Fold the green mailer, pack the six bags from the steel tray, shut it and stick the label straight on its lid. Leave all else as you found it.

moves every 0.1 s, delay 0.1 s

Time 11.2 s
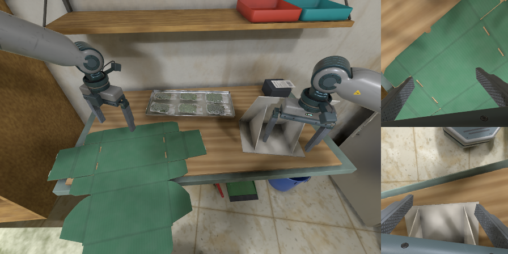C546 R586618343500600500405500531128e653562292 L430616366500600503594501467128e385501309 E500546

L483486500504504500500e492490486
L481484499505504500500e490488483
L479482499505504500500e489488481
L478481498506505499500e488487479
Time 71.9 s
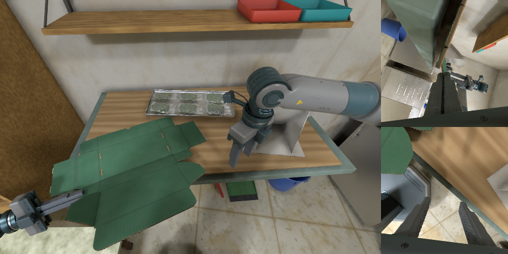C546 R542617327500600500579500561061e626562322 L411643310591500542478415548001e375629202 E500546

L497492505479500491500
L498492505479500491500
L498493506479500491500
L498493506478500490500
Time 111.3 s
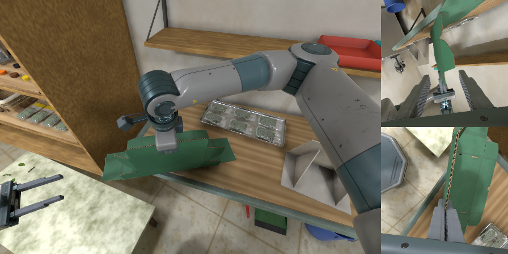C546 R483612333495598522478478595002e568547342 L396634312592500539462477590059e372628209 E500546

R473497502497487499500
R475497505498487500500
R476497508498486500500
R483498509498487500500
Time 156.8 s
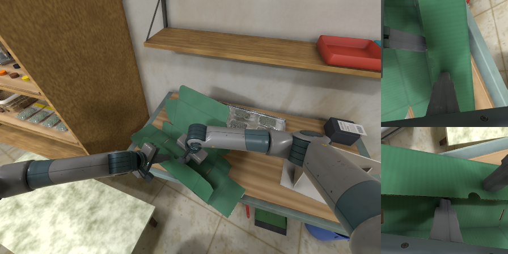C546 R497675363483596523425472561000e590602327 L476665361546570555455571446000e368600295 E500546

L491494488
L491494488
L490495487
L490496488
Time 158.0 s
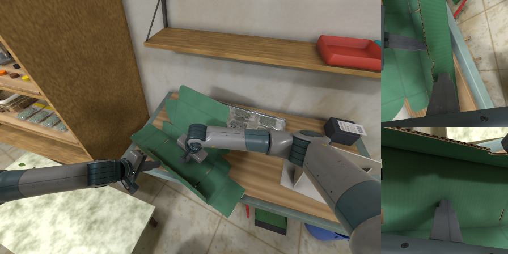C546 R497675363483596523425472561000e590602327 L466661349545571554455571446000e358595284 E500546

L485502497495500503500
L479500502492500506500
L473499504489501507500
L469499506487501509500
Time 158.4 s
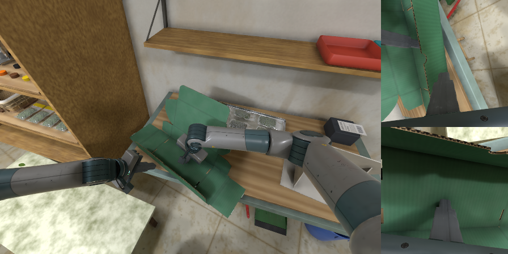C546 R497675363483596523425472561000e591602327 L461662349543575550452566442000e356592284 E500546

L467500507486501509500
L469502510485501509500e501470519
L471504513485501509500
L474506517485501510500
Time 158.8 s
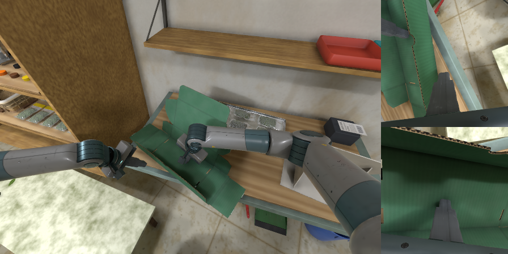C546 R497675363483596523425472561000e591602327 L449662352534587535445549432000e355579289 E500546

L476508519485501510500
L479509521486501510500
L481510522486501509500
L483511522487500509500
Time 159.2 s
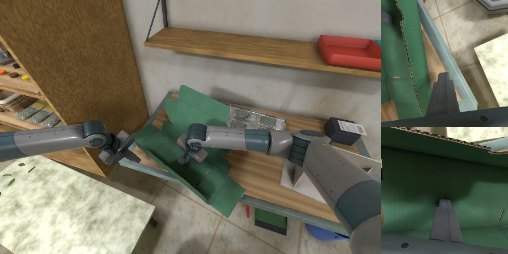C546 R497675363483596523425472561000e591602327 L442665358526594521440533427000e358576296 E500546

L484511522487500509500
L485512522487501509500
L485512522487501509500
L487510519489501507500
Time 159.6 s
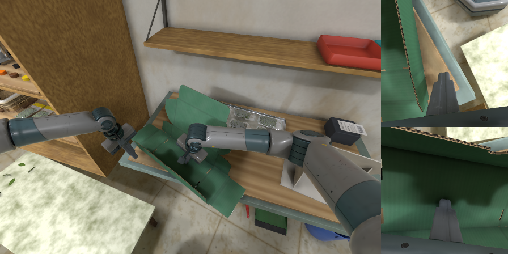C546 R497675363483596523425472561000e591602327 L436670366515599504437513424000e368575308 E500546

L490507515492500506500
L494504509
L497501504
hold
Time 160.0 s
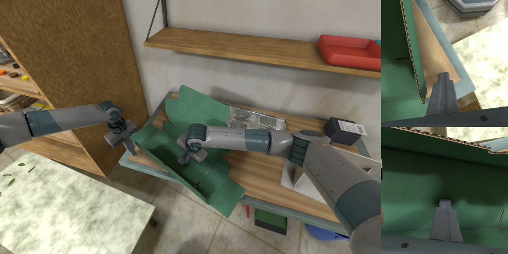C546 R497675362483596523425472561000e590602326 L433672370510599497436504423000e373575312 E500546

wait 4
L501500500
hold
hold
L504499504
L507498508
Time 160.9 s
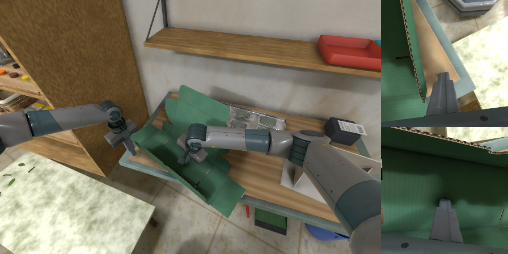C546 R497675363483596523425472561000e591602326 L433672370510599497436504423000e373576313 E500546

L510498512
L511498514
L512498516
L511499517e518499514
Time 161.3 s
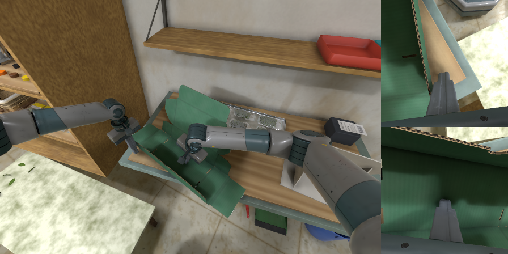C546 R497675363483596523425472561000e591602326 L436671374510599497436504423000e378576316 E500546

L511499517
L512499517
L514499516
L516499514500500500500
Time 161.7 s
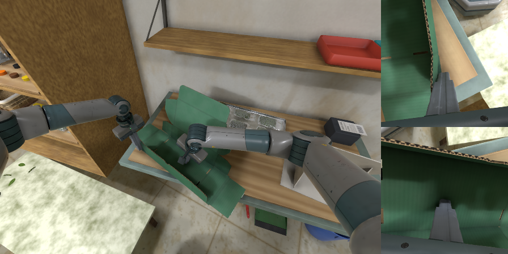C546 R497675363483596523425472561000e590602326 L439671379510599497436504423000e382576319 E500546

L519498511
L520498509
L523499506
L523500503
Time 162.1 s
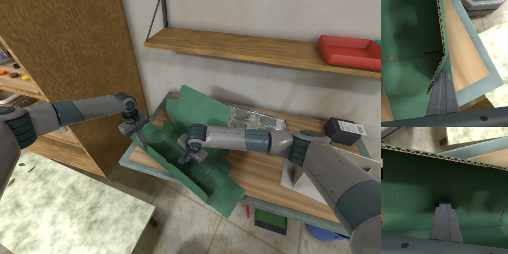C546 R498675363483596523425472561000e591602326 L444671383510599496436504423000e387577323 E500546

L522500501
L521500499
L520500496
L520500493
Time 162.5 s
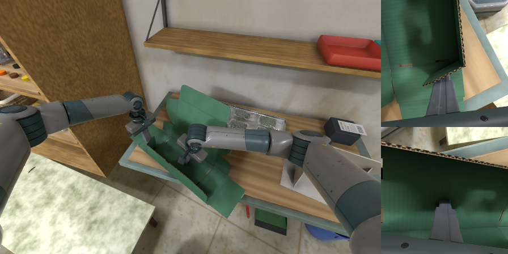C546 R497675363483596523425472561000e590602326 L451671384510599496436503423000e392578325 E500546

L519500491
L518500489
L517499487e506499503
L516499485e504498503
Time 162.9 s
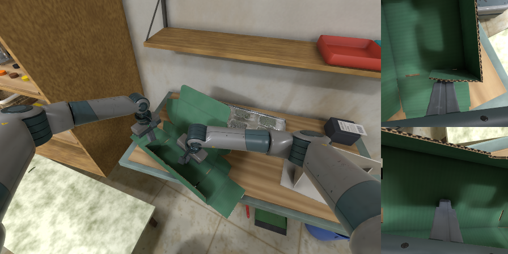C546 R497675363483596523425472561000e590602326 L457671382510599497436504423000e394578326 E500546

L513499486
L509499488
L505499493
L502499496
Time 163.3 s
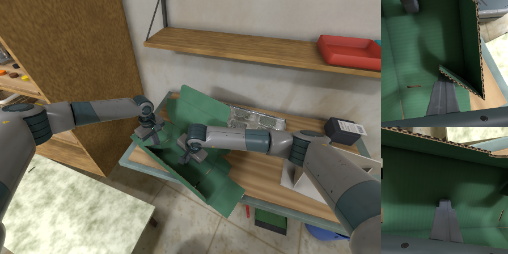C546 R497675363483596523425472561000e590602326 L462671377510599497436504423000e394577326 E500546

hold
hold
hold
hold
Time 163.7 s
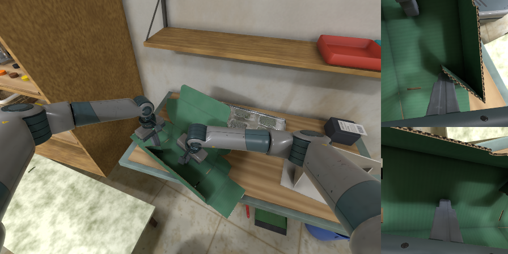C546 R497675363483596523425472561000e590602326 L462671377510599497436504423000e394577326 E500546

L501499495
L502499492
L502499489
L502500490
L501500490
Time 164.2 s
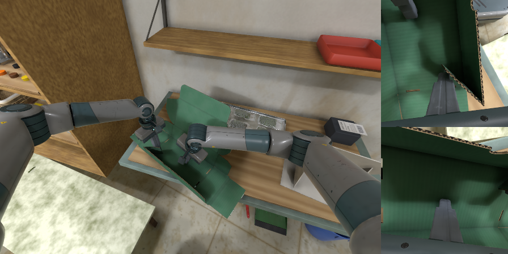C546 R497675363483596523425472561000e590602326 L463671374510599497436504423000e393577326 E500546

L501500491
hold
hold
hold
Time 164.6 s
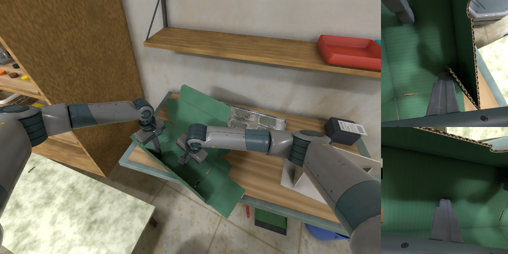C546 R497675363483596523425472561000e590602326 L463671372510599497436504423000e392578325 E500546

hold
R500508498 L499499499
R498508498 L498499498 B500500498
R495508498 L495499498500499500500 B500500496
R493508497499499499500 L493500497 B500500494
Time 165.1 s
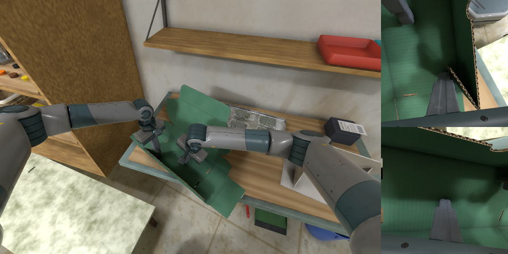C546 R497675363483596523425472561000e590602326 L463671372510599497436504423000e392577325 E500546

R491508497499498499500 L490500497500498500500 B500500492
R488508497 L487500496500497500500 B500500489
R486508497500497500500 L484499495500497500500 B500500487
R485508497500497500500 L482499494500497500500 B500500485
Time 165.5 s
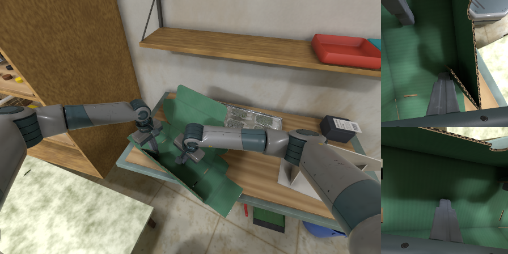C546 R493675362483596522424473559000e587602327 L459671371510599497438504421000e389577323 E500546

R483508496500496500500 L480499493500496500500 B500500484
R481508496500496499500 L477500492500495500500 B500500482
R480508495499496499500 L476500491500495500500 B500500481
R479508495499495499500 L474500490499495500500 B500500479
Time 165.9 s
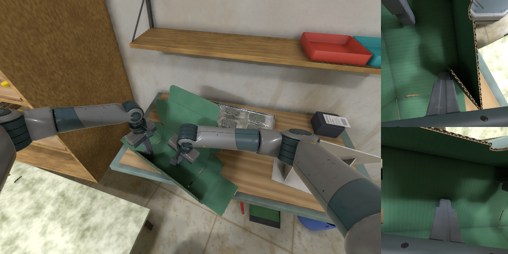C546 R487675362481596522422472556000e583602328 L453671369510599498441504419000e384577320 E500546

R477508494499495499500 L473500489499495500500e481495486 B500500478
R477508494500495498500e474505500 L472499488500495500500 B500500477
R476508494500495498500 L471499487500494501500 B500500477
R476508493500494498500 L470499486500494501500 B500500476
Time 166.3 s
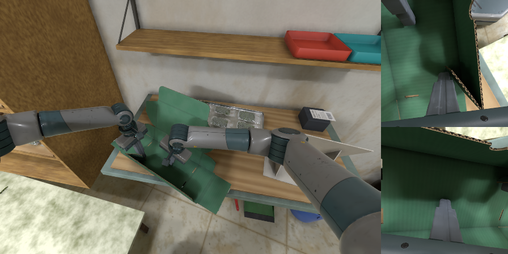C546 R478675360479596520419472551000e575602329 L444672366511599498446504416000e377576315 E500546

R475508492500494499500 L470500485500494501500 B500500476
R475508492500494499500 L470500485500494500500 B500500475
R475508492500494498500 L470500484499494500500 B500500475
R476508491500494498500 L471499484499494500500 B500500475
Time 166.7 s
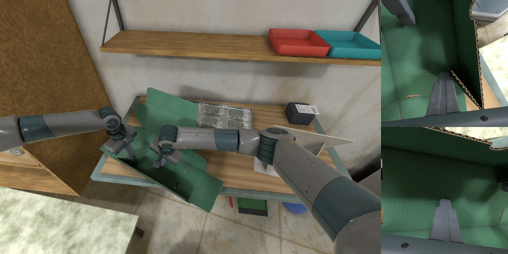C546 R467675358477596519415471544000e565603329 L433671360510599499453504412000e368575307 E500546

R477508491500495498500 L471499484500494500500 B500500476
R478508491500495498500 L472499484500494500500 B500500477
R478508491500495498500 L473499483500494500500 B500500478
R479508491500495498500 L475499483500494500500 B500500478
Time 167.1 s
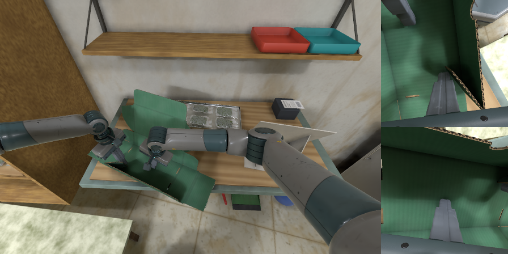C546 R459675356476596518412471539000e558602330 L424671356511599500459504409000e361574300 E500546

R480508491500495498500 L476499484500495500500 B500500479
R482508491500495498500 L478500485500495500500e487494483 B500500481
R484508492500496498500 L480500486499496501500 B500500483
R486508492500496499500 L482499487499496501500 B500500484
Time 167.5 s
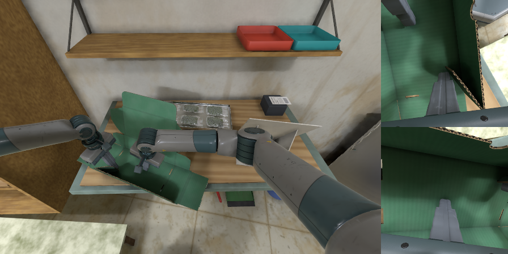C546 R450675353476596516410472533000e550602329 L416671351511599500465504407000e356572292 E500546

R487508493500497499500 L484499487499496500500 B500500486
R489508493500497499500 L486499489500497500500 B500500488
R491508494 L488499490500497500500 B500500490
R493508495500498498500 L490500492 B500500491
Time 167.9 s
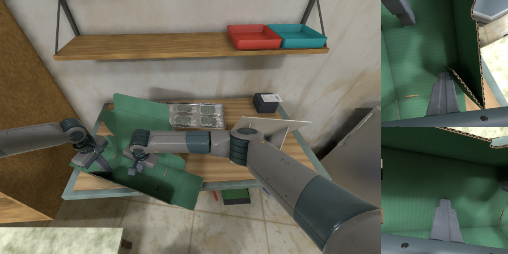C546 R444675350475596515409472529000e545602329 L410671347511599500469504405000e352570287 E500546

R495508496 L493500494500498500500 B500500494
R498508497500499499500 L495500496 B500500496
L497499497
R501508498
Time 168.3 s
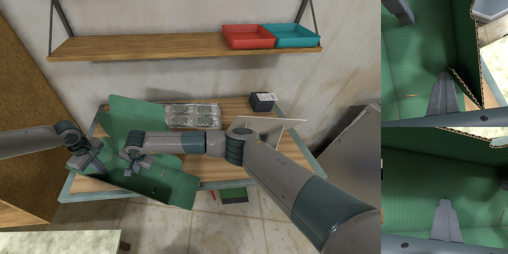C546 R441675349475596514408472527000e542601328 L406671344511599501471504404000e350570284 E500546

hold
hold
R501499499500500500500
L502499501
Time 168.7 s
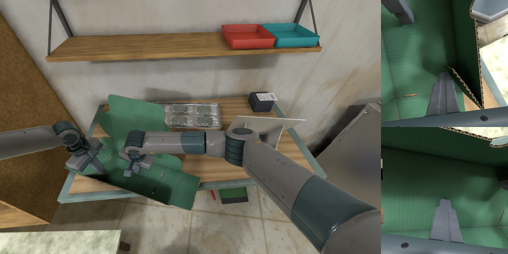C546 R441675349475596514408472527000e542601328 L406671344511599501471504404000e350570284 E500546

L505499505500500498500
R500500499 L510498510501501496500
L515497515501501494500
R501497499 L521497517501501493500
